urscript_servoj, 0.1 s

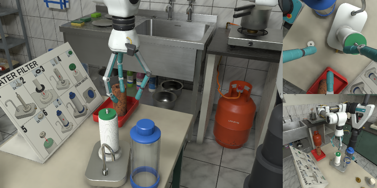R joints 89 20 -88 93 -91 92 -110, 471 46 228, 0 1 -100, 100 5 0, 60, tips 0 -37 199, 32 18 199, -31 18 199. Torso joints 485. Camera 229 685 618, 25 -83 -49, -96 -29 0
servoj([1.5562, 0.3459, -1.5337, 1.6188, -1.5907, 1.5985, -1.9200])
rq_move(168)
set_thumb([0.000, -0.037, 0.199])
set_index([0.032, 0.018, 0.199])
set_middle([-0.031, 0.018, 0.199])
set_torso([0.485])

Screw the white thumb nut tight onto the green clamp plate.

servoj([1.5277, 0.4149, -1.5547, 1.7273, -1.6142, 1.5825, -1.9502])
rq_move(179)
set_thumb([0.000, -0.033, 0.199])
set_index([0.028, 0.017, 0.199])
set_middle([-0.028, 0.016, 0.199])
